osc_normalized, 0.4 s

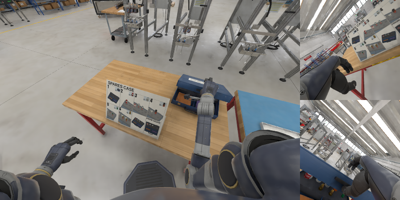R 523 -430 223, 60 -42 -68, 56 -39 73, 60, tips 15 10 124, 23 84 125, 6 84 125, -10 40 66, -21 39 60. L 277 338 138, 41 -9 -91, -88 20 -42, 31, tips 15 -24 124, 23 -69 125, 7 -70 125, -10 -40 66, -21 -39 59. Base. Head -8 52. Camera 105 -10 690, 61 -9 -79, -14 -99 0

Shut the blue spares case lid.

[-0.053, 0.025, -0.138, 0.000, 0.000, 0.000, -0.21, 0.000, 0.000, 0.000, 0.000, 0.000, 0.000, 0.000, 0.000, 0.000, 0.000, 0.000, 0.000, 0.000, 0.000, 0.000, 0.000, 0.000, 0.000, 0.000, 0.000, 0.000, 0.36, 0.000, 0.000, 0.000, 0.000, 0.000, 0.000, 0.000, 0.000, 0.000, 0.000, 0.000, 0.000, 0.000, 0.000, 0.000, 0.000, 0.000, 0.000, 0.000, 0.000]
